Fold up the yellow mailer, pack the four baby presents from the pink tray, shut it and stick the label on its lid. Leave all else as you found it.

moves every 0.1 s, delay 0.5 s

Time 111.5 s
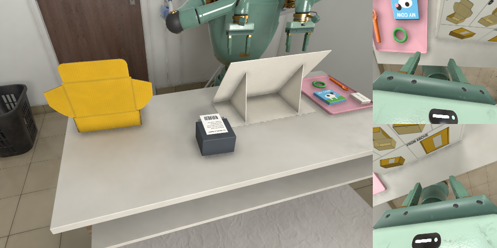C538 R562608520503598478401501490070e492575530 L632608527502598481401499488070e696537560

B493537500
B494533500
B495530500
B496527500
B496524500
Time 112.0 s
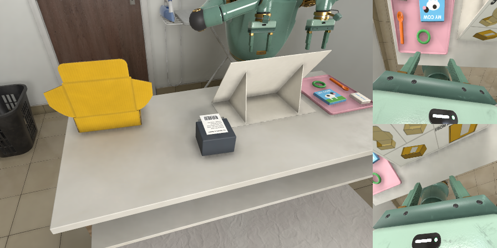C538 R587608527503598479401501490070e517575537 L657608534502598481401499488070e721537567

B496520500
B497517500
B498513500
B498509500
B499506500
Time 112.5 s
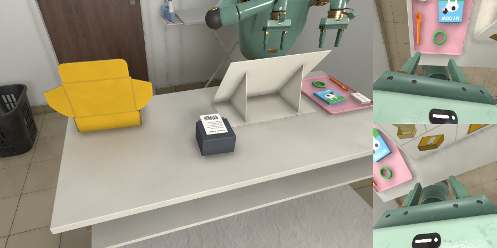C538 R606608532503598478401501490070e537575543 L676608540502598481401499488070e742537573

hold
hold
hold
hold
hold
